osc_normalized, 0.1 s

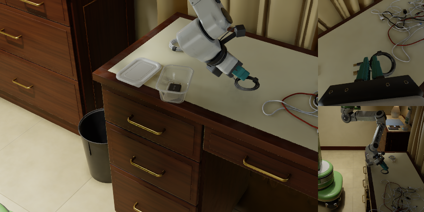R 673 -505 62, 63 -36 -69, -50 -87 0, 12. Camera -319 -884 760, 65 44 -62, 55 -83 -1

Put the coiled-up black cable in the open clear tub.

[-0.054, 0.086, 0.061, -0.003, -0.004, -0.098, 1.00]
